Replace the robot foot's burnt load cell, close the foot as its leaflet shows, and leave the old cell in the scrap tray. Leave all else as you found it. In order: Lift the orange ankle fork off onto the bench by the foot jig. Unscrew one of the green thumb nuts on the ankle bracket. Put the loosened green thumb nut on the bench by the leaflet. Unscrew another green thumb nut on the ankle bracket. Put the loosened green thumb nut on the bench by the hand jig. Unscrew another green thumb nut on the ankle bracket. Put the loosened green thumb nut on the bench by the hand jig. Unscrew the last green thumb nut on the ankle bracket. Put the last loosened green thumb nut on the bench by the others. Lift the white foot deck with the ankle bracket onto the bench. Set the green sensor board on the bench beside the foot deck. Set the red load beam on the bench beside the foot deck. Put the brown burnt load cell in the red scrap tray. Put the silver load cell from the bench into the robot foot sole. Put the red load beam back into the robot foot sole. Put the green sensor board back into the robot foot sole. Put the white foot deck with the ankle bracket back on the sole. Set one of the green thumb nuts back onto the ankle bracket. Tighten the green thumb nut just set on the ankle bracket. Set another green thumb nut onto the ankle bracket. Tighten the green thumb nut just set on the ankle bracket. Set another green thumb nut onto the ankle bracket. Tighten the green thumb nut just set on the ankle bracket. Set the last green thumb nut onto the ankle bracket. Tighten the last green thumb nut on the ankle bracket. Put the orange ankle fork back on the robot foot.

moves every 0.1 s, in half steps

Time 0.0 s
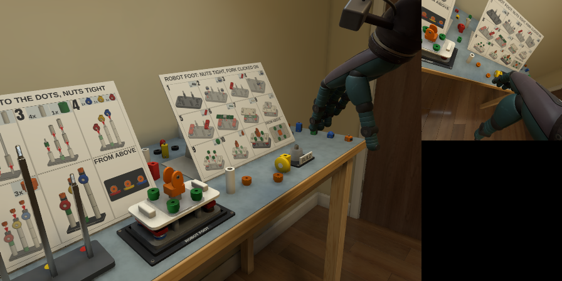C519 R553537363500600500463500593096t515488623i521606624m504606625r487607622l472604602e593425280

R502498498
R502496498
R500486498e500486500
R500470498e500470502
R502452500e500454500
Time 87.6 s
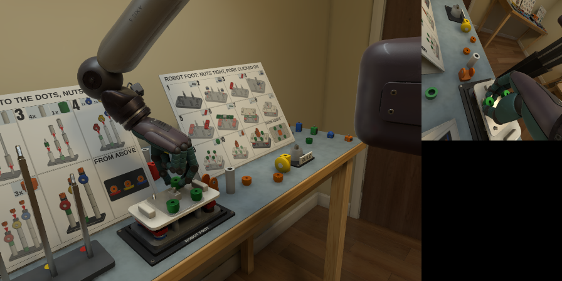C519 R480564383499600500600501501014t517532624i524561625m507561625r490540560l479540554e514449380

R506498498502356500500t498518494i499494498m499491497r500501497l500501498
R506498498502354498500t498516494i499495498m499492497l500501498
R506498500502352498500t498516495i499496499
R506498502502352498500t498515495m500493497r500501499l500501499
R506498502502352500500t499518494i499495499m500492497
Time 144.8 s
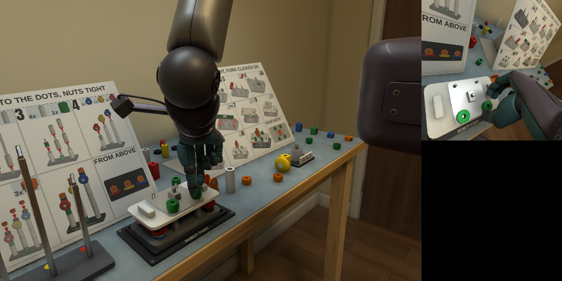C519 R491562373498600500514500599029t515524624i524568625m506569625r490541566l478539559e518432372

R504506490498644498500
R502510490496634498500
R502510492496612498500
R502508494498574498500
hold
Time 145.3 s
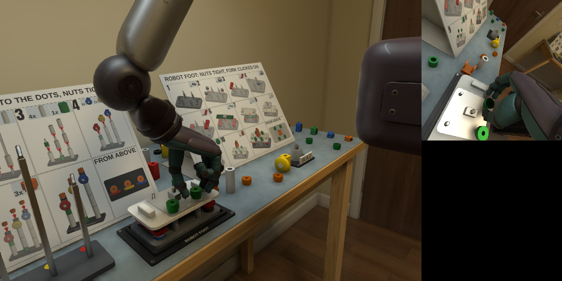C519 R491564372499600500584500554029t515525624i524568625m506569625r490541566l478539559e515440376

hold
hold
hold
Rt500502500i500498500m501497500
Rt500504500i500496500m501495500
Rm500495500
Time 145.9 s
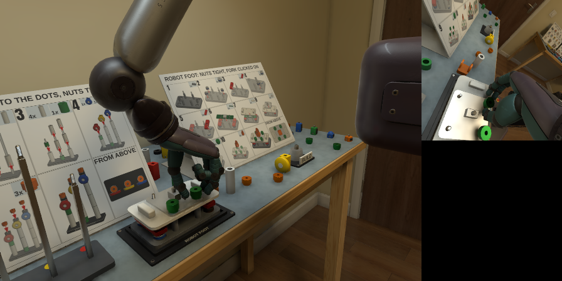C519 R491564371500600500587500549025t515526624i524567625m507566625r490541566l478539559e515441377

R502498500t500504500i500496500m500495500
Rt500503500i500496500m500496500
Rt500503500
Rt500501500i499500500m500498499
Rt501510497i499496499m499494497r500500498l501500499
Rt501517494i498493497m499490495r500500497l501500497
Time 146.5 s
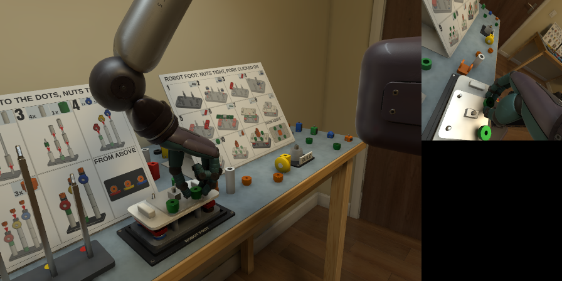C519 R491564371500600500587500549016t515531624i524561625m506562625r490541565l479539559e515441377

R502500500500484500500t501518494i499492497
R504498498500464500500t502519493i499492497m500489495r500500497
R506498498500430502500t502520492i499491497m500489495r500500497l501500498
R506498500500400502500t501521492l501501498
R506498500500378500500t501522492i498490497m499488495r500500497l500501498
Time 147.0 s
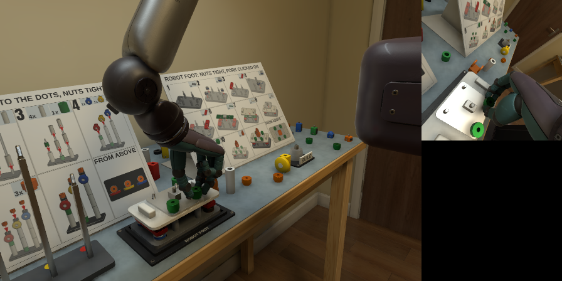C519 R491564371499600500561501579014t516532623i524560624m506561625r491540561l480540555e515438374

R506498502500368500500l500500498e510460480
R504498502502364500500t502526490i498489496m499487494r499500497l500500498
R504498502500364500500m500488495l500500498
R504498502502362500500t501526490i498490496r500501498l500501498e536472516
R504498502500362500500t501524491i498492497m500490496r500501498
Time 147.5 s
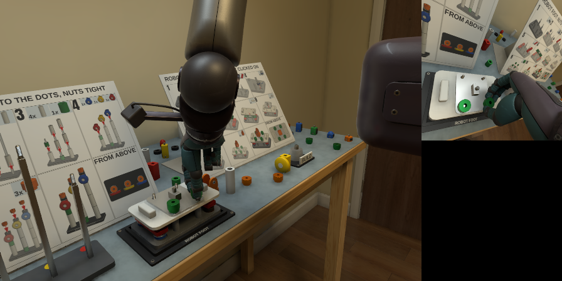C519 R491564372500600500471500596013t516531624i523559624m506559625r490541558l479540552e518431372

R502498502500362502500t500521493i499494498m500492497l500501499
R502498502500362502500t500519494i499495498m500493497r500501499l500501499e587490569
R502498502500362502500t499517494m500494497
R500498502500362502500t499516495i499496499m500495498r500502499
R502498502500364504500t499515495i499497499
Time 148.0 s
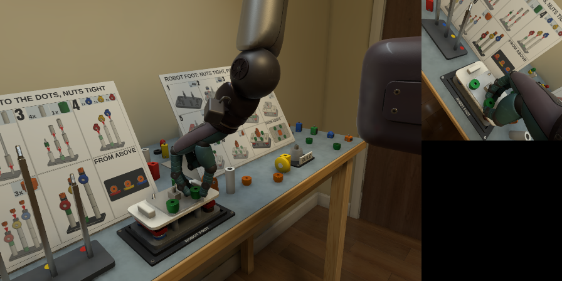C519 R491564371500600498405501531014t515530624i523559624m506560625r490543556l478542551e534428384

R502500502500368504500t500518494i499495499m500493497
R504500502502374502500t501520493m500492496
R502500506504380502500t502521493e723662612
R500498512504382504500t503522493i500496498m500491496e695696588
R498496514502378504500e635700560
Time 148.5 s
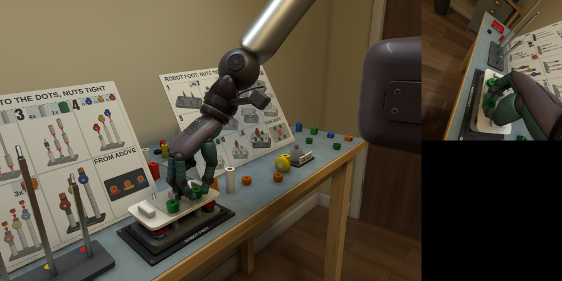C519 R491564371502600500415502447013t516532624i523559624m506561625r490543556l478542551e571448404

R496496510500372504500t501522492i499494498m500490496
R494498506498366504500t499521492
R496498502496364502500
R496498500496362502500t498519493i498491497
R496498498498364500500t497518494e384538493
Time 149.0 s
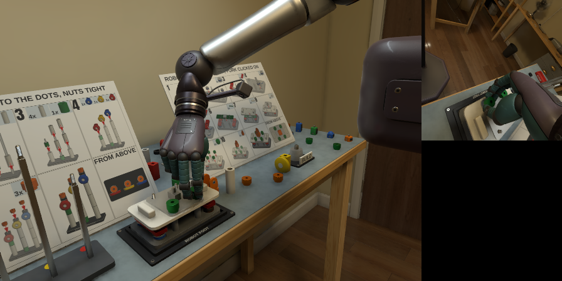C519 R491564371499600501492501400013t517533623i523560625m506562625r490543556l478542551e570473409

R498498498498376500500
R500498498498394500500t497516494i499492497
R500496500498430498500
R498494498500462498500t498515495i499494498m500490496
R498492498i499495498
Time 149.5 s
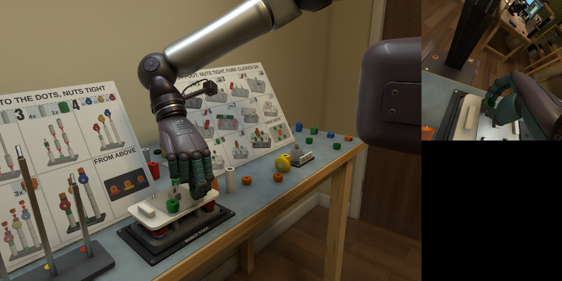C519 R491564372500600500548500412014t515532624i523559624m506562626r490543556l478542551e554475407

R500490498t499517494i499494498m500489495
hold
Rt499511496i499498499m499491496
hold
hold
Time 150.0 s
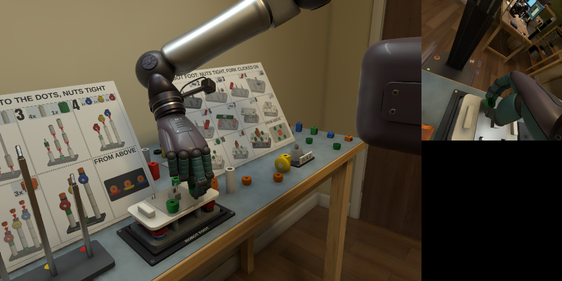C519 R491563371500600500549500413014t514532623i523560624m506562626r490543556l478542551e553474406

Rt500514496i499496499m500490496
Rt501518494i499494498m500488494
Rt501520493i499493498m500487494
R500498498i499493498m499486494
Rm499487494
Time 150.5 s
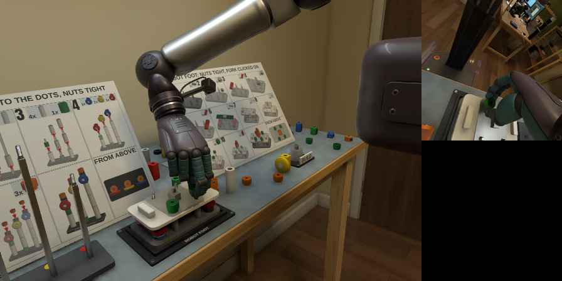C519 R491563371500600500549500413013t514532623i523559624m506562626r490543556l478542551e553474406

Rt501519494
hold
Rt501521493i499492498m500486494
hold
hold
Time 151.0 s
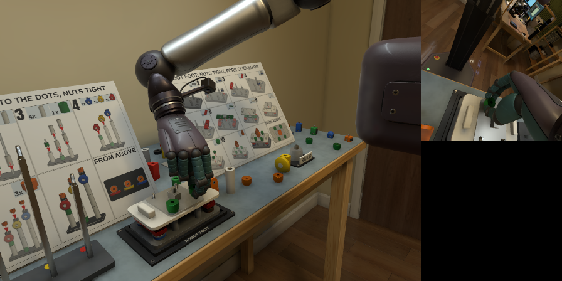C519 R491563371500600500549500413013t515533624i524559625m507562626r490543556l478542551e553474406

R500496498500502502500t501516494i499495498m499489495
R502482498500512502500t500512496i499496498m499490496
R506466504500528500500t500510497i499498499m499491496
R520456522500554500500t500507498i499499499e574476513
R537456546498578500500e616474515
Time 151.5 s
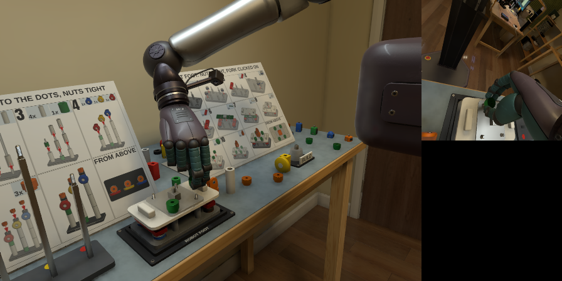C519 R492558373500600500532500405014t515532624i523560625m506562626r490543556l478542551e558471407

R565462579498596500500t500509497i500498499e660476512
R585470605498606500500t500514496i500495499m500490496
R599480623500606500500t500517494i499494498m500489495
R607488629500600500500t501518494i499494498m500488495
R609492633500594500500t501520493i499493498m500487494e656484460
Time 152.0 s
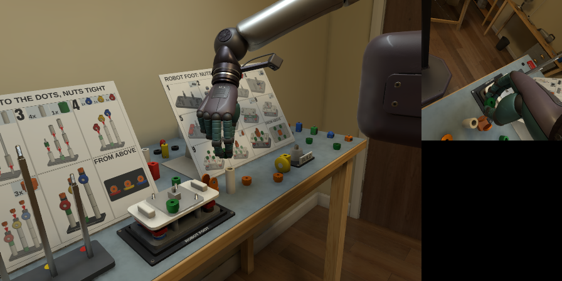C519 R510553395500600500462500407013t515532624i523559624m506562625r490543556l478542551e592466406

R609496633500590500500t501522492i499492497m500486493e641492454
R609498633500586500500m499485493
R609498633500584500500t500515495i499496499m499489495
R609500633500582500500t500514496i499498500m499490496
R609504635500582500500t500513496e574500457
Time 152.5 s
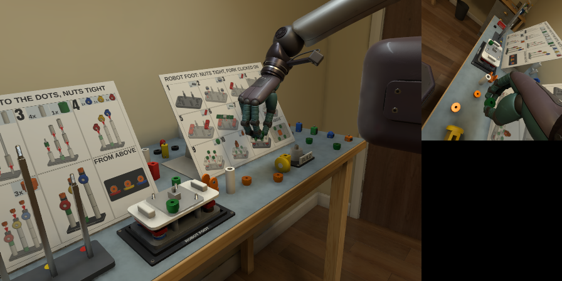C519 R532553422500600499416499445014t515532624i524559625m506562625r490543556l478542551e617464397

R607506633502584500500t500512496i499497499e566504459
R607510633502586498500t500511497i499497499m500491496e556506463
R607512631502588498500e544502468
R607518631502592498500t500512497m500490496
R607528629502600500500t501514496i500496499
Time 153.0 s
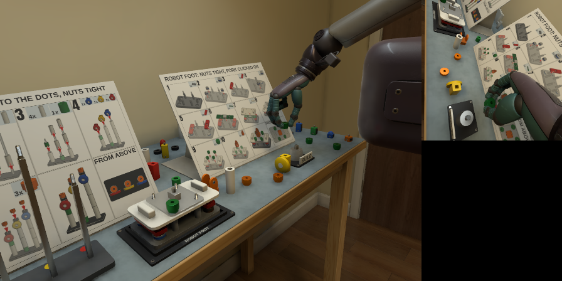C519 R553556449500600499400500504014t515532624i523559625m507562625r490543556l478542551e627465389

R601538625502606500500t501515495
R585558605502604500500t501514495
R565576579502598500500t500513496i499497499
R539590548502580498500t500511497m499490496
R520594524502558498500
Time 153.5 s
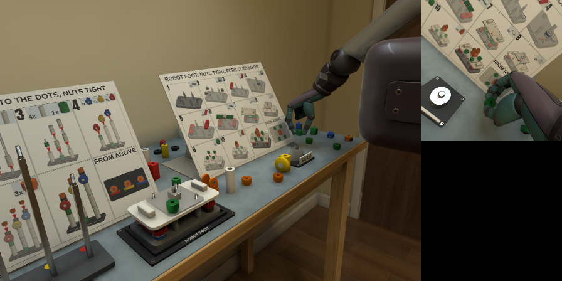C519 R568570467500600499424501565014t515532624i523559625m507562626r490543556l478542551e626464390

R508580508502536498500
R502560500t501512496
R498536498
Rt500508498i500500499m499493497
hold
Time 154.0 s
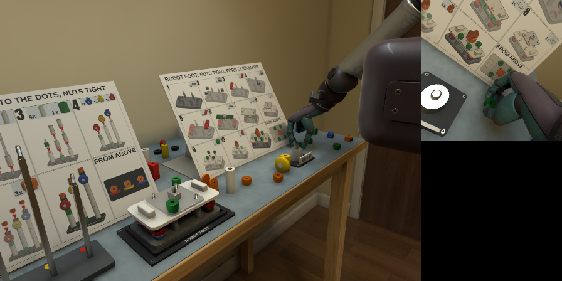C519 R569579468500600500432500573014t516531624i523560625m506561625r490543556l478542551e622468394

Rt500512497i500498499m500492497
Rt500517495i499495499m500490496
Rt501523492i498492498m500487494
R500498498500500500500t501524491m499486494
Rt501525490i499491497m499485493
Rt501524491
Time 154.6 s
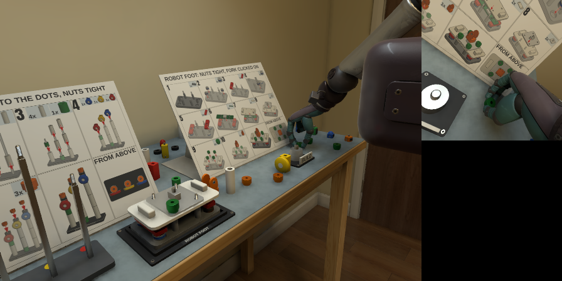C519 R569579469500600500432500573013t516532624i523559625m506561625r490543556l478542551e622468394

Ri499491497
hold
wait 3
Rt500517494i499494498m500489495
R498500496t500505499i500498500m500497499
R498500494t500499500i500501500m500501500
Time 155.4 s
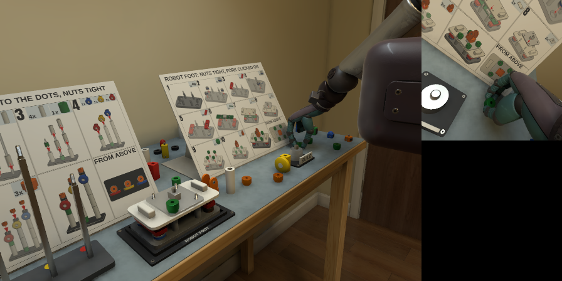C519 R569579469500600500432500573014t516531624i524559625m507562625r490543556l478542551e622468394

Rt500497500i500504500m499503500
Rt500495500i500506500m500506500
R500500496t500493500i500509500m500507500r500499502l500499501
Rt500495500m500505500r500498506l500498505
Rt500498500i500504500m500502500r500498504l500498504
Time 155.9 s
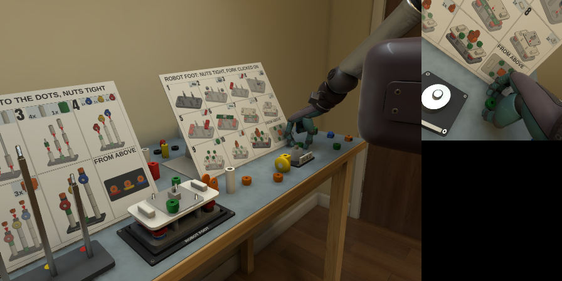C519 R569580468500600500432500573030t515524624i524568625m506569625r490541559l478540554e622468394

R500494498r500499507
R500482498r500499505l501498503
R500464498l501499503
R500442498502498500500
R496424494500494500500r500500501
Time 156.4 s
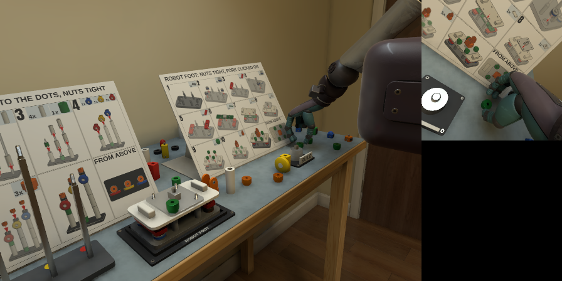C519 R568574468500600500432500573030t515524624i524569625m506569625r490540565l479538558e622464393

R486408480500484500500l500500501
R472404462500476500500l500500501
R447412431500464500500
R425428405500458500500l500501501
R407448383500458500500
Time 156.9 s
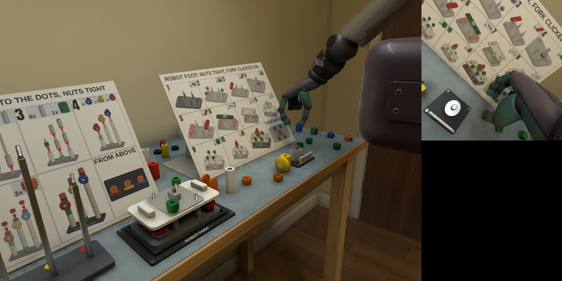C519 R559557457500600500418500558030t515524624i524569625m506569625r490540566l479539559e625452388

R397462371500462500500
R394474363498468500500
R390480361498474502500
R390486359498480502500
R390490359
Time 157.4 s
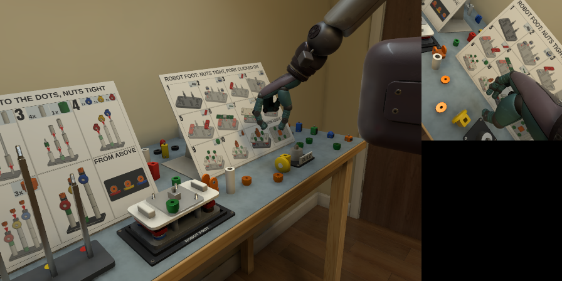C519 R537552431500600500408500540030t515524624i524569625m506569625r490540566l478539559e617439388

R390494359500498500500
R392496361500510500500
R395496367500532500500e292408496
R403496375500552500500e282426482
R413496387500572500500e276444466
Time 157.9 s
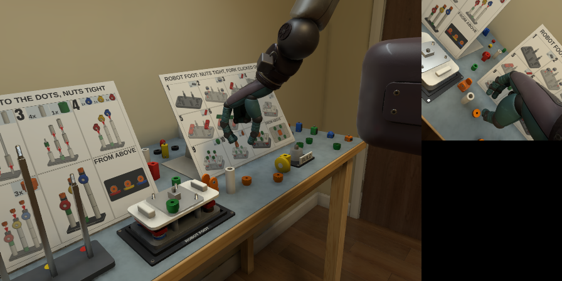C519 R514552404499600499417500555030t515524624i524569625m506569625r490540566l478539559e583422390

R423498397502586498500e279464452
R429500403502596498500e289482438
R435502409502602496500e309500432
R441502413502608496500e335516436
R443504417500614498500e363534452
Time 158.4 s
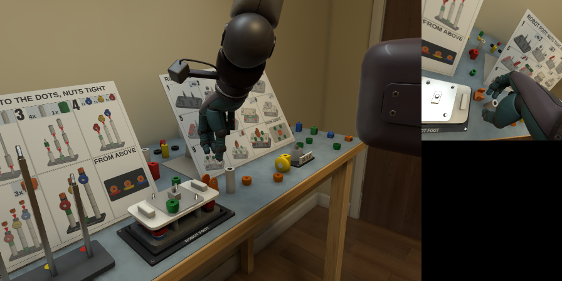C519 R500552386499600500470499596030t515524624i524569625m506569625r490540566l478539559e543419380

R443506415500626498500e378552467
R443508417498636498500
R445508417496642498500
R451510423496644500500
R455510433496644500500
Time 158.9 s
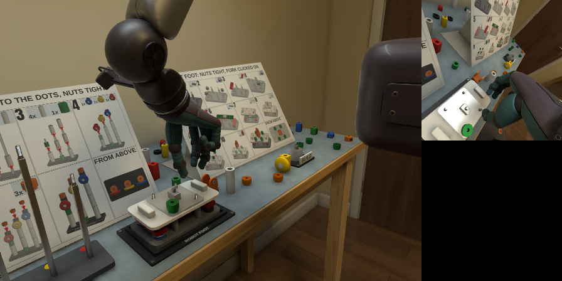C519 R489553372500600501560499580030t515524624i524569625m506569625r490540566l478539559e521430374

R459512444498644500500
R463514454498646500500e476582532
R468516462498646502500e494578544
R474520472498646502500
R482524482498636502500
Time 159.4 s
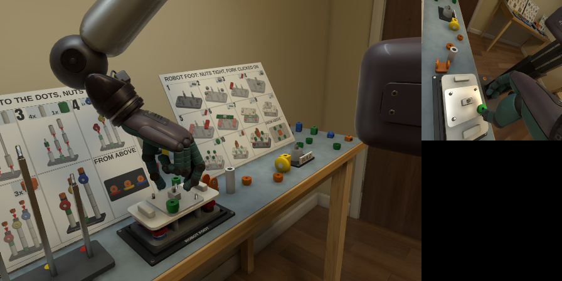C519 R482556363501600501600499493030t515524624i524569625m506569625r490540566l478539559e516444379

R486528490498618502500
R492534496498590502500e531552550
R496540500498556502500e528554544
R498538502
R500526502500512502500
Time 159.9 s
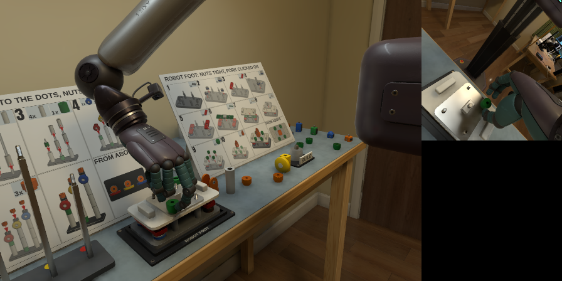C519 R481563362501600500585499447030t515524624i524569625m506569625r490540566l478539559e520454387

hold
hold
R502500502
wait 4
R504498502
hold
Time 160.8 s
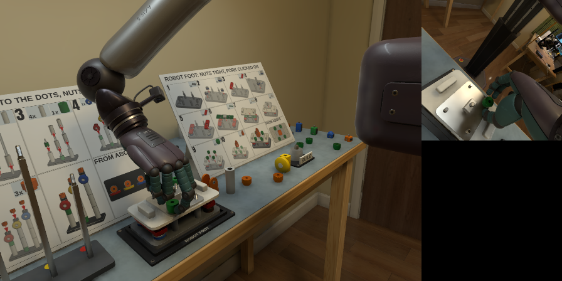C519 R481564362500600500584500446030t515524624i524569625m506569625r490540566l478539559e521456388

hold
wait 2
Rt500504500i500496500m500495500
hold
Rt499504500m500495500
Rt499504500i500496500m500495499
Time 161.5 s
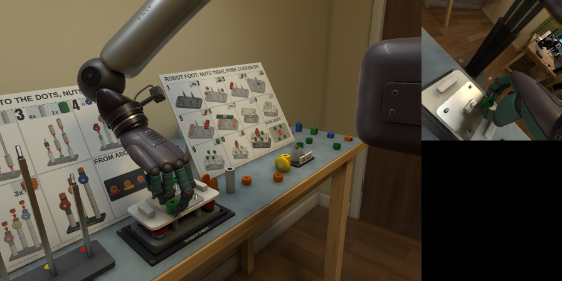C519 R481564362500600500584500446022t515528624i524565625m506565626r490540566l478539559e521456388

Ri500496500
Rt500503500m500497500
R502500500t501506498i499498499m500497498
Rt502519493i498492497m500491496r500500498l500500498
Rt504530487i497486495m499486493r500500497l501500497
Rt504530487i498485494m499485493
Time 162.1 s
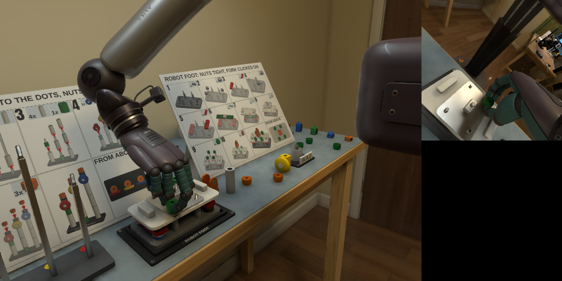C519 R481565362500600500584500446014t515533623i524563625m506561624r491540564l479539558e521456388

R502498500500490500500i498484494m499484493r500500497l501501497
R502498498500470500500t504529487i498484494r500500497
R502498496500440500500i497485495l500500498
R504498496500406502500t503527489i497487496m500486494r499500497l500500498
R504498496500378500500t501524490m500487494l500500498
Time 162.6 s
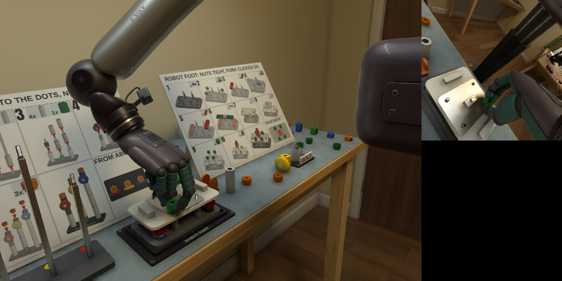C519 R481565362500600500595500470013t517533623i524562625m506560625r490540560l479540554e517455385

R504498498500362500500t500522491i497488496m500489495r500501497l500501498
R504498500502356500500t499519493i498490497m499491496l500501498
R504498502500354500500t498516494i498492497m499492496r500501498
R504498502500354500500t498514495m500493497r500501499l500501499
R504498502502354500500l500501499
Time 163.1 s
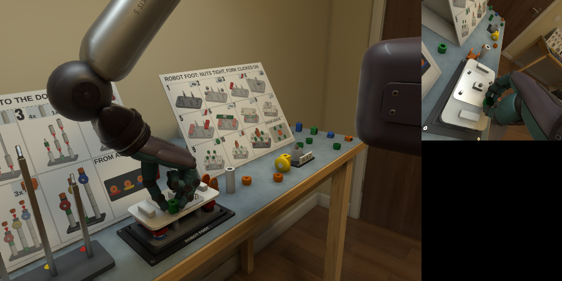C519 R481565362500600499577500563013t516533623i524562625m505560624r490541557l478541551e511448376

R504498502502354500500t500517495m501492497r499501499
R504498502502354500500t501522492i498491497m500490496r499501499
R504498504500354500500t502525490i498490497m500489495r499501499
R502498504500354500500t502526490i498489497e536452508
R502498504500354500500i498490497r500501500
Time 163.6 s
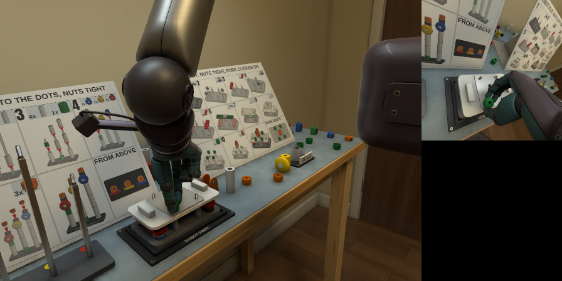C519 R481564362500600500486500599014t515531624i524560624m506559624r490542556l478542551e514437372

R502498504500354500500t501524491i498491497
R500498504500354502500t501522493i499493498m500492497e575474553
R500498502500354502500t501519494i499494498m500493497
R500498502500354502500t500517495i499496499m500494498e609498583
R500500502500354502500t500515495i499497499m500496498
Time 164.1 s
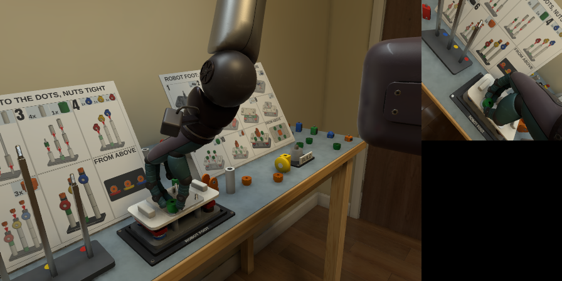C519 R481564362501600499408501540014t514530624i524560625m506559625r490543556l478542551e528432382

R500500502500354502500t501513496i499498499
R500500502500354502500t501512497i500499500m500497499
R500500504500354502500t503514497e657632614
R500500508502354502500t504521494i500497499m499495498
R498498508500356504500
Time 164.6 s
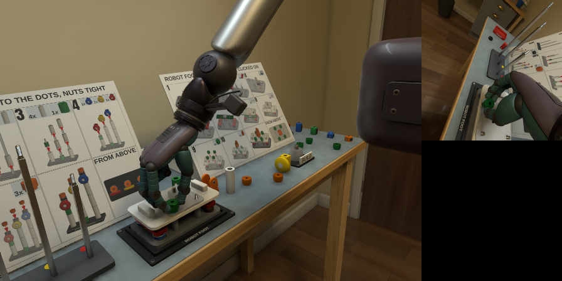C519 R481564362502600500419502442015t514530624i524560625m506559625r490543556l478542551e556447402

R498498506498356502500t502518495
R496500504496356502500t500515495m500495498
R496500500496354500500
R498500498496360500500t498513496
R500498498498374498500t498513496i498493498
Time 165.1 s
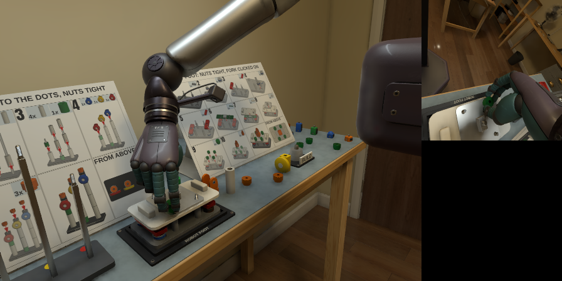C519 R481564362500600501507501400014t516532624i524562625m506560625r490543556l478542551e550468405

R502498500498402498500t498516495i498492498m500493497
R502498500498440498500
hold
Rt499515495i499493498
hold
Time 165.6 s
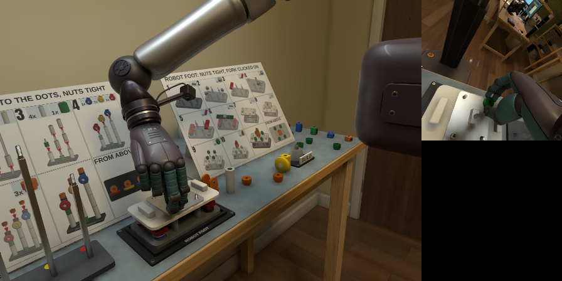C519 R481564362500600500549500413014t515533624i524562625m506561625r490543556l478542551e539470401

Rt499513496i499494498
Rt500510497i499495498m500494498
R500498500500504500500t500504499i499498499m500498499
R500496500500510502500t500499500i500501500m500501500
R502492500500532502500t500497500i500503500m500503500
R502488498500558502500t500495500i500505500m500505500e554492521
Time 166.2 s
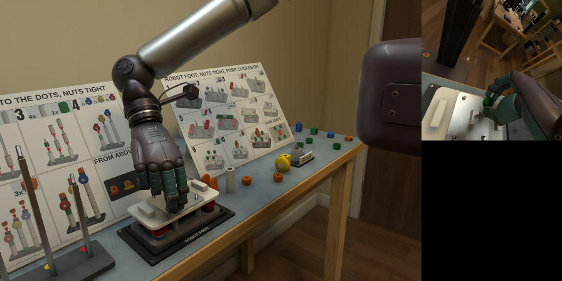C519 R481564362500600500540500408019t515530624i524564625m506563625r490543556l478542551e541469402

R502488498500592500500t500494500i499506500m500507500r500500503l500499501e580484527
R502492500500622500500m500505500r500499504l501498505e604474529
R504496500500642500500i500502500r500496505l500498504e610456523
R504496500500652500500m501500500r500498505l501498506
R504498498498654502500i500499500r500500504
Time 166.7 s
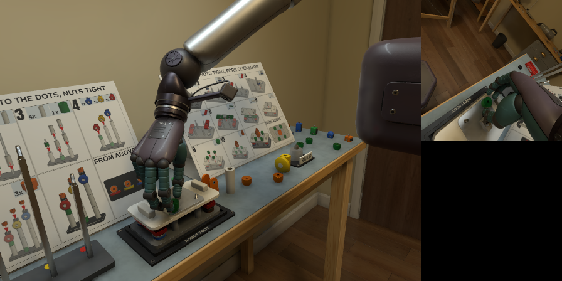C519 R481563362501600501455502411029t515525624i524569625m506569625r490540562l478539556e558462406

R502498496498652502500r500501503l501500504
R502498496498650502500r500500502l500500502
R502496498498650502500r500500502e363344392
R500494502500650504500
R502494510504650502500r500500501
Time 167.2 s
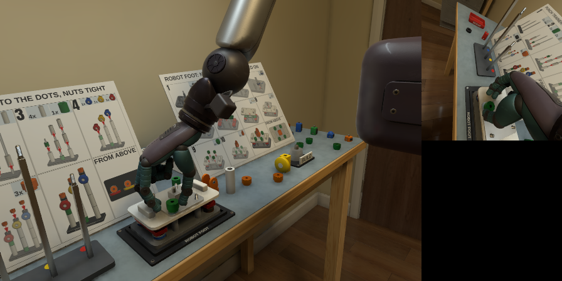C519 R480563360501600497400500493029t515525624i524569625m507568625r490541566l478539559e544435393

R506496514508650500500e353450372
R508496514508646498500
R510498510506646496500
R510498504504646496500e407506409
R510498500504648498500e423518429
